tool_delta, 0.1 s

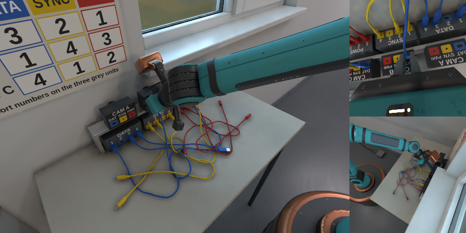R -83 388 492, -47 69 55, -76 0 -64, 14. Camera 506, -2 66 75, 100 3 0

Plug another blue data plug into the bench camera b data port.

R501500500500501500515
